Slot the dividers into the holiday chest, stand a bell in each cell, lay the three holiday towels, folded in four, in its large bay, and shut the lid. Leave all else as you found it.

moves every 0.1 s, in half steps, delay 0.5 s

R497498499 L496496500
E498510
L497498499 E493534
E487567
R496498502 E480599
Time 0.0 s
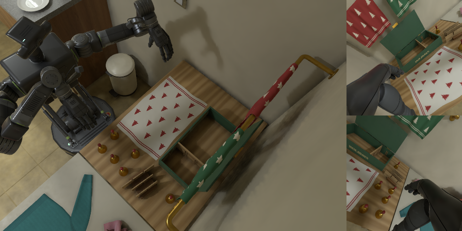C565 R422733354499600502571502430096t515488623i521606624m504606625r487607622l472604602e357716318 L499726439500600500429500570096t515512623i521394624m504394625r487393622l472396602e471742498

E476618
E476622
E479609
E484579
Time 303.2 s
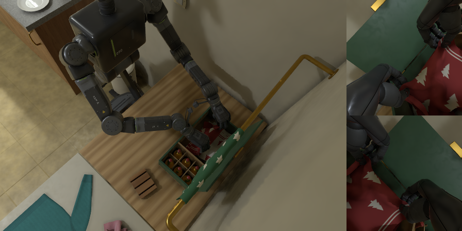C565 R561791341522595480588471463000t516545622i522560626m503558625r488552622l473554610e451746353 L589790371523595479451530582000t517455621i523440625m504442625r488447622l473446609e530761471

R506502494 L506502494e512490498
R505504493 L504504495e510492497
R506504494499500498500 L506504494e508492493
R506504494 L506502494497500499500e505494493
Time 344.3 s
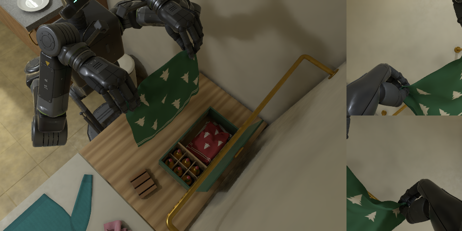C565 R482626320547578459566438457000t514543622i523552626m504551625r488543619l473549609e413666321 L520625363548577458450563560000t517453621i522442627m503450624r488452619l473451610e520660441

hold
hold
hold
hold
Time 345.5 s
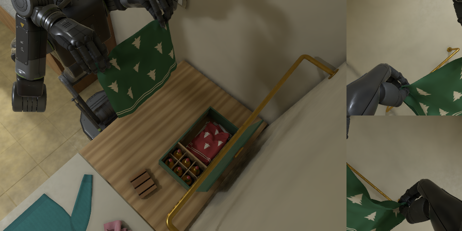C565 R464625343547578458565437457000t514543622i523552626m504551625r488543619l473549609e399667340 L503624386548577457451564560000t517453621i522442627m503450624r488452619l473451610e506660459

hold
hold
hold
hold
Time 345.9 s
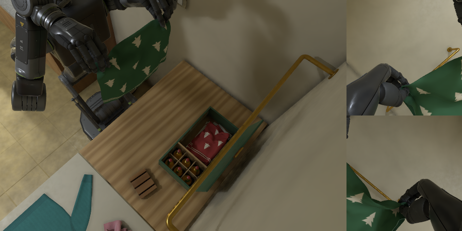C565 R465625342547578458565438457000t514543622i523552626m504551625r488543619l473549609e399667340 L503624385548577458451563560000t517453621i522442627m503450624r488452619l473451610e506661459

hold
hold
hold
hold
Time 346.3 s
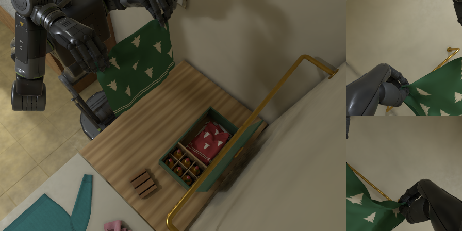C565 R464625343547578458565437457000t514543622i523552626m504551625r488543619l473549609e399667340 L503624386548577458451564560000t517453621i522442627m503450624r488452619l473451610e506661459

hold
hold
hold
hold
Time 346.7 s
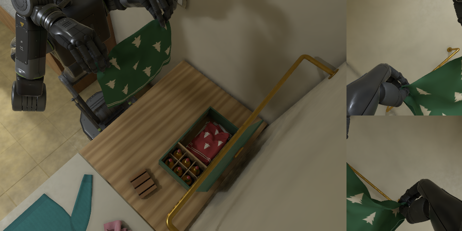C565 R464625342547578458565438457000t514543622i523552626m504551625r488543619l473549609e399667340 L503624385548577458451564560000t517453621i522442627m503450624r488452619l473451610e506661459

hold
hold
hold
hold
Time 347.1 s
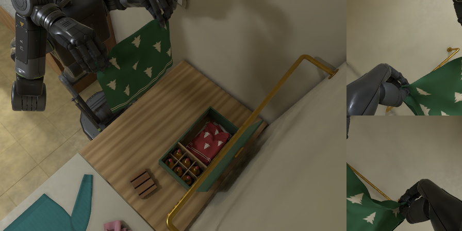C565 R464625342547578458565437457000t514543622i523552626m504551625r488543619l473549609e399667340 L503624386548577458451564560000t517453621i522442627m503450624r488452619l473451610e506661459

hold
hold
hold
hold
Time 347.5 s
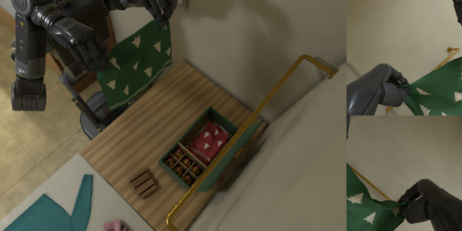C565 R464625342547578458565437457000t514543622i523552626m504551625r488543619l473549609e399667340 L503624386548577458451564560000t517453621i522442627m503450624r488452619l473451610e506661459

hold
hold
hold
hold
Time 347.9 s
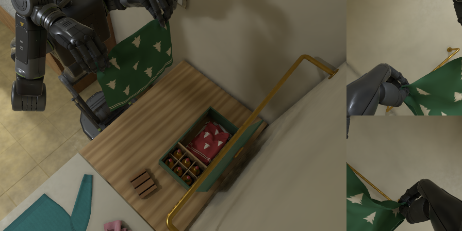C565 R464625342547578458565437457000t514543622i523552626m504551625r488543619l473549609e399667340 L503624386548577458451564560000t517453621i522442627m503450624r488452619l473451610e506661459

hold
hold
hold
hold
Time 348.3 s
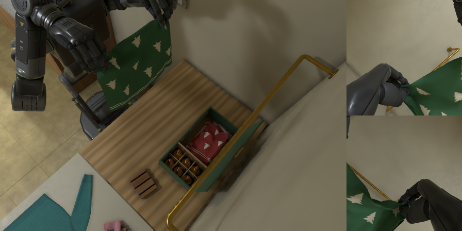C565 R464625342547578458565437457000t514543622i523552626m504551625r488543619l473549609e399667340 L503624386548577458451564560000t517453621i522442627m503450624r488452619l473451610e506661459

hold
R498514501 L500514500
R499534498498502501500 L503530496500502500500
R500552496 L504550491498504501500
R500562496498502501500 L505560488497504499500
R497568495497502499500 L507568487497504499500
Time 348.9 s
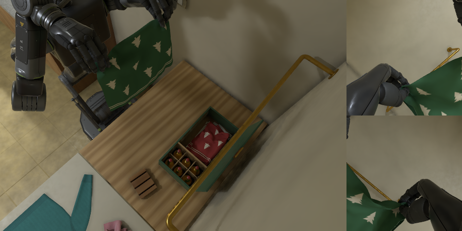C565 R464625342547578458565437457000t514543622i523552626m504551625r488543619l473549609e399667340 L503624386548577458451564560000t517453621i522442627m503450624r488452619l473451610e506661459

R495568496497504499500 L506564485500504500500
R495568496 L504564486500504500500
R497568495499502503500 L506566485498506501500
R498566492498502501500 L507568487498506501500
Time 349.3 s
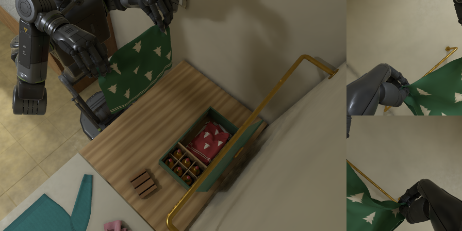C565 R464633341546577457565437457000t514543622i523552626m504551625r488543619l473549609e397675337 L504632384547577456452564560000t517453621i522442627m503450624r488452619l473451610e510668459

R498566492498504501500 L509566488500504500500e515552515
R496566493498504501500 L507566487500504500500e513550516
R494566494499504503500 L506566485498506501500e509552516
R494566494499506503500e476542493 L505568484498508501500e507552517
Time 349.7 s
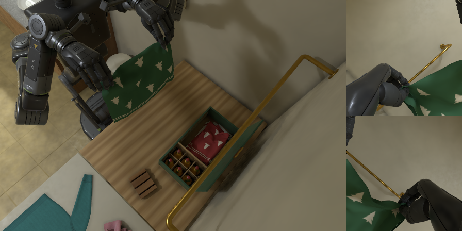C565 R464648340546577455564436456000t514543622i523552626m504551625r488543619l473549609e393686333 L505646380546576454454565561000t517453621i522442627m503450624r488452619l473451610e513680460

R495564496499508503500 L505566481500508500500
R495560498498508501500 L508560482500510500500
R497566499499508503500 L511566483501510502500
R497564499499508503500 L511566483499512503500
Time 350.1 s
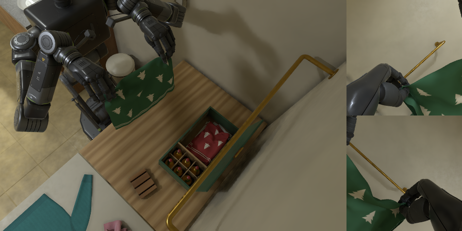C565 R463662337544576452563436456000t514543622i523552626m504551625r488543619l473549609e388697331 L507660377544576452456565562000t517453621i522442627m503450624r488452619l473451610e516691463

R498562501499510503500 L509562483498512501500
R497564502499510503500 L509562483498510501500
R495562503499510503500 L506562483500510500500
R492562502499508503500 L507564480501510502500
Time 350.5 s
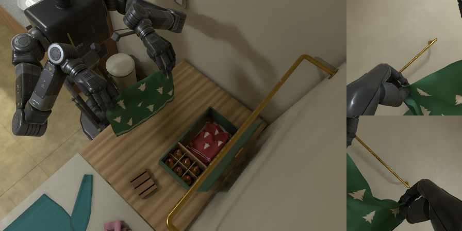C565 R462677336540577450561437453000t514543622i523552626m504551625r488543619l473549609e384705331 L508675372541576449460565565000t517453621i522442627m503450624r488452619l473451610e517701466

R492564502499508503500e482528505 L509562479501510502500e496534518
R495564503499510503500e485528506 L509562479498512501500e497532520
R497564502499510503500e490530508 L507564480498512501500
R497564504502510503500e496532509 L508568482501512502500
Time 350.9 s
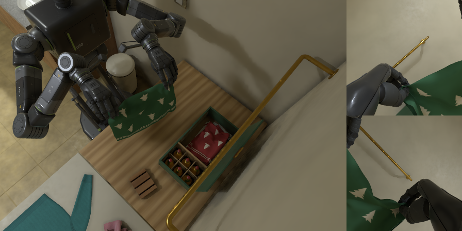C565 R462690336535577447559438449000t514543622i523553626m504552625r488543619l473549609e381712332 L510688368536576446465565568000t517453621i523442627m503450624r488452619l473451610e517712470

R496564505502512503500e499530510 L509564483501514502500
R495564507502514503500 L510564481503516501500
R494564510502514503500 L509562479504516503500
R493564513503514505500 L508562477504518503500t502476487
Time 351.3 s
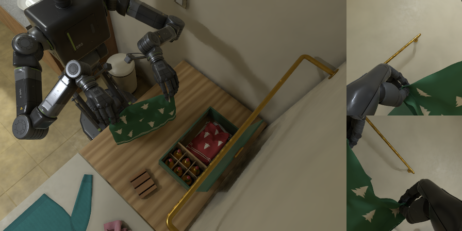C565 R460704336530577444557438445000t514543622i523553626m504552625r488543619l473549609e378719333 L512702362531577443470564571000t517453621i523442627m503450624r488452619l473451610e516719474

R495562512503514505500 L508564477504518503500
R496562514503516505500 L508564477504518503500
R496564514503516505500e513528516 L505560481504516503500
R496566514505514504500 L506560483504516503500
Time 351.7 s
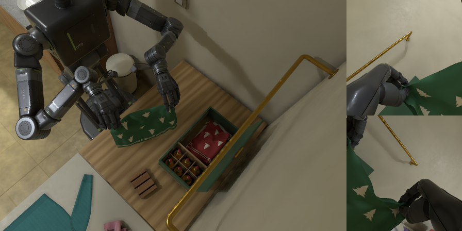C565 R459718337524579443553441440000t514543622i523553626m504552625r488543619l473549609e378726335 L513716358524578442477563574000t517453621i523442627m503450624r488452619l473451610e515724476

R496564514505512504500 L506562485504516503500i497525490
R497564511506512503500 L504564486505514502500e504486491
R499564510507512501500 L504564486507512501500i497525489
R499562510507512501500 L503560489507510501500i499526489m502508497
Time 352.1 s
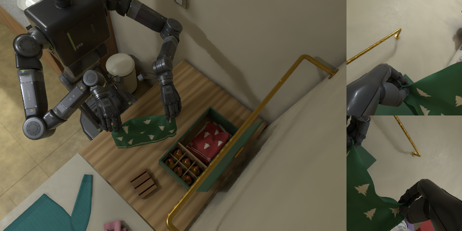C565 R458732339515581443548444433000t515543622i523553626m504552625r488543619l473549609e381732339 L515730353515580442485560579000t517453621i523442627m503450624r488452619l473451610e514726476

R497554511507510501500e500522516 L503556494507510501500
R498538508505506502500 L501540497505508502500t502475486
R498526505503504501500 L501524497503504501500
L499512498
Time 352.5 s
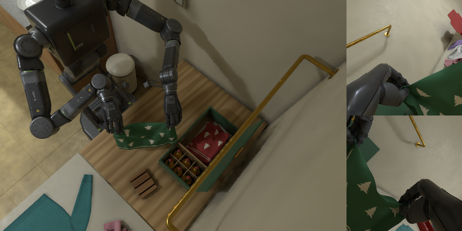C565 R457746341508583445543448426000t515543622i523553626m504552625r488543619l473549609e382739343 L516744349508583444493556582000t516453621i521441627m503450624r488452619l473451610e514724474

R499502503 Lm500508496
L497498504i499526489
hold
L499498503
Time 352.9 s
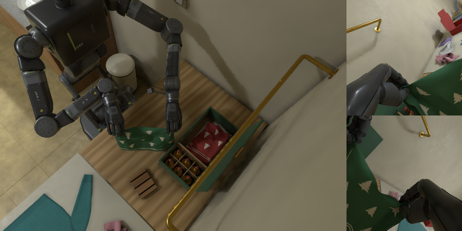C565 R457757343504586449539451422000t515543622i523553626m504551625r488543619l473549609e382743346 L516755347504585447498553585000t517453621i521442627m504450625r488452619l473451610e515721472

Lm502508496
R498498501
R497498499
hold
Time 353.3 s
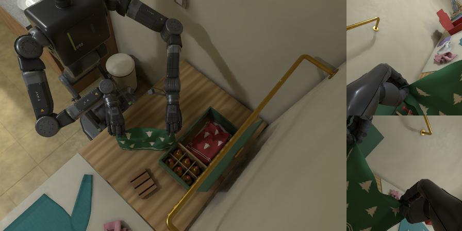C565 R457758343504586449538452421000t515543622i523553626m504551625r488543619l473549609e382743346 L516756347504585448498552585000t516453621i520441627m503450624r488452619l473451610e514721471

hold
hold
hold
hold
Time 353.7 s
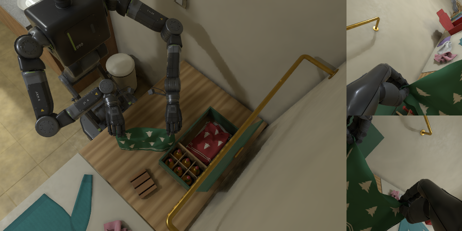C565 R457758343504586449538452421000t515543622i523553626m504551625r488543619l473549609e382743346 L516756347504585448498552585000t517453621i521442627m504450625r488452619l473451610e514721471

hold
hold
hold
hold
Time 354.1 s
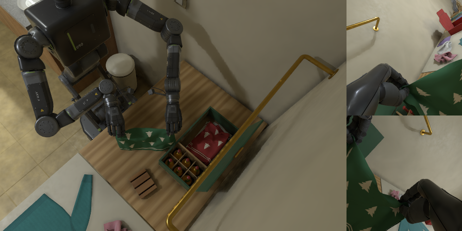C565 R457758343504586449538452421000t515543622i523553626m504551625r488543619l473549609e382743346 L516756347504585448498552585000t517453621i521442627m504450625r488452619l473451610e514721471

hold
Le495514498
Le487534501
Le481546499
Le479546500
Le476548495
Le473548492
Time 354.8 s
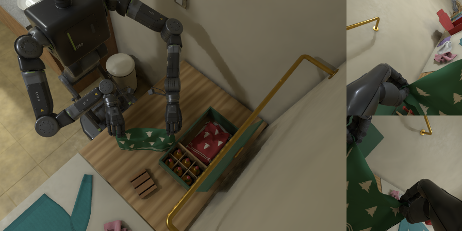C565 R457758343504586449538452421000t515543622i523553626m504551625r488543619l473549609e382743346 L516756347504585448498552585000t517453621i521442627m504450625r488452619l473451610e514722471

Le469548490
Le466546489
hold
Le490512494
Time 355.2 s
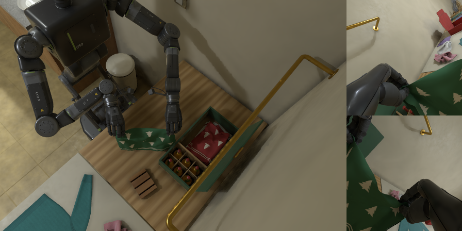C565 R457758343504586449538452421000t515543622i523553626m504551625r488543619l473549609e382743346 L516756347503585448498552585000t517453621i521442627m504450625r488452619l473451610e510731471

hold
hold
hold
hold
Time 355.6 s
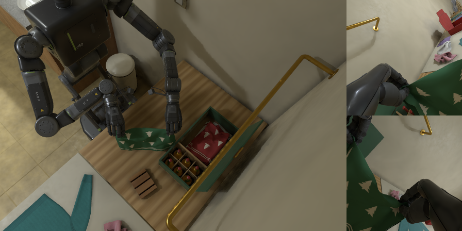C565 R457758343504586449538452421000t515543622i523553626m504551625r488543619l473549609e382743346 L516756347503585448498552585000t517453621i521442627m504450625r488452619l473451610e504740470

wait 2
R496508505502500499500 L493508504502502499500
R491520509 L489520509
R489528517503500501500 L487530514503504498500
R490530524503500501500 L488530520
R494532531503500501500 L488532527502502499500
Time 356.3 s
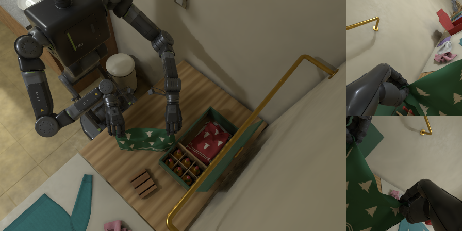C565 R457758343504586449538452421000t515543622i523553626m504551625r488543619l473549609e382743346 L516756347504585448498552585000t517453621i521442627m504450625r488452619l473451610e504740470

R494532535503500501500 L491534533502502499500
R495530540 L494532538
R495528540502500499500e500530530 L495528540503500501500
R495530540e497536536 L496530541
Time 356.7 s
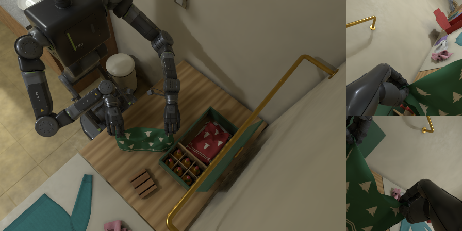C565 R455764346504587451538453420000t515543622i523553626m504551625r488543619l473549609e380746348 L514762349504586449500551586000t517453621i521442627m504450625r488452619l473451610e503742472

R494530538503500501500e494536538 L495530540503498501500
R494528538e495534537 L494530538
R495528540e495532537 L495530537501498502500
R495530540502500499500e494534542 L495528537501498502500
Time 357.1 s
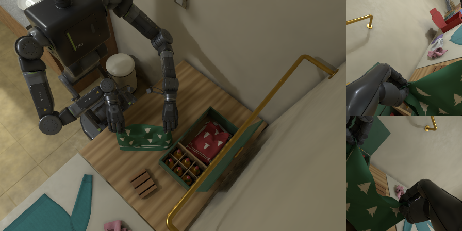C565 R455770354504588452539454420000t515543622i523553626m504551625r488543619l473549609e381751353 L513769357504587451501549587000t517453621i521442627m504450625r488452619l473451610e502746479

R495532540e488536548 L495528540503498501500
R494532538503500501500e485536552 L492528539503498501500
R494532538e485532552 L495530537501496502500
R495532537502500499500e485530552 L494530535502496503500
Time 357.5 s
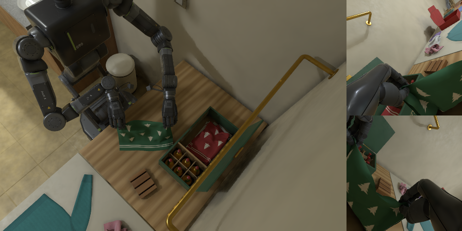C565 R454777362503588453539456419000t515543622i523553626m504552625r488543619l473549609e380759361 L512776365503587452500548588000t517453621i521442627m504450625r488452619l473451610e501749487

R497532536502500499500e483528553 L497530536504496503500
R497532536e483526555 L494530535
R494532535503500501500e482524554 L494530535503498501500
R494532535e483522555 L495534537504496503500
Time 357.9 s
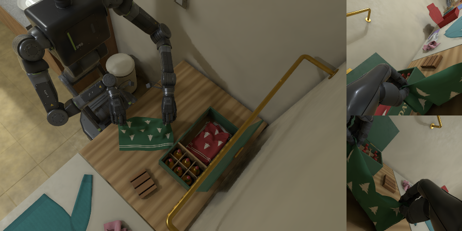C565 R453784370503589455539457418000t515543622i523553626m504552625r488543619l473549609e378766371 L512782373504588453497547588000t517453621i521442627m504450625r488452619l473451610e500751494

R495530537503500498500e484518554 L497534536502496503500
R497530536e489512545 L496534534502496503500
R497530536503500501500 L495534532504496503500
R496532534503500501500 L493534533503496501500
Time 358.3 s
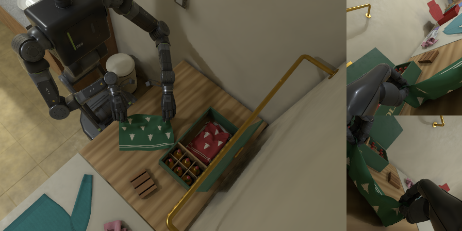C565 R453791377503590456539458418000t515543622i523553626m504552625r488543619l473549609e374771383 L511789380503589455495545589000t517453621i521442627m504450625r488452619l473451610e498752501

R496534534504500500500 L495532537503496501500
R495532532504500500500 L495532537504494503500
R495532532 L495532532504494503500
R494532531504500500500 L497532531504496503500
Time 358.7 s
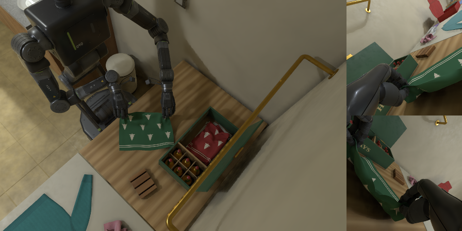C565 R452798385503590458539460417000t515543622i523553626m504552625r488543619l473549609e372774392 L511797388503590456491544590000t517453621i521442627m504450625r488452619l473451610e495754507

R494534531 L500530532504496503500
R495532528504500500500 L499530530504496503500
R496528525 L497528527
R497522520503500501500 L497522520503498501500
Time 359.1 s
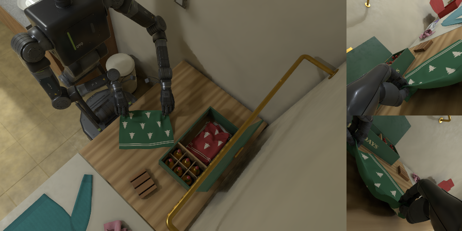C565 R452805392503591460539462416000t515543622i523553626m504552625r488543619l473549609e372775398 L510804396503591458487542590000t517453621i521442627m504450625r488452619l473451610e492755513

R498514513503500501500 L498514513
R498506505e503500498 L498506505
hold
L499500498
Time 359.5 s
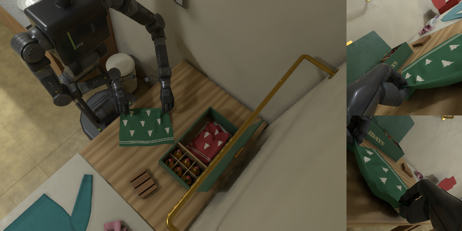C565 R451812399503592462539464415000t515543622i523553626m504552625r488543619l473549609e371776402 L510810402503592460484540590000t517453621i521442627m504450625r488452619l473451610e491755517

hold
hold
hold
hold
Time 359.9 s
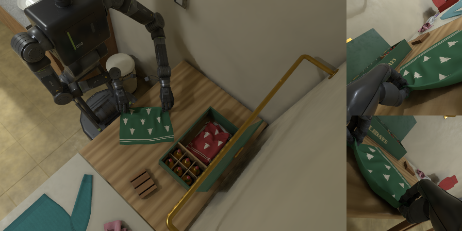C565 R451814401503593463539465415000t515543622i523553626m504552625r488543619l473549609e372776403 L510812404503592461483539591000t517453621i521442627m504450625r488452619l473451610e490755518

R501500497 L500500496
R500502496 L501500493
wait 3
R501494497t504526487i497481491m501490495r500501501l499500500 L499494498503498501500t502477487i498525489m501507496r500499501l499499500
R500488496t503517493i497488495m501495497r500505502l499503501 L498490497t501486494i499518493m500503498r500497501l499497500
R499484494t501498500i499502498m500506499r499512502l499511501 L497488495501496502500t498505501i499503497m500493500r500490502l500491500
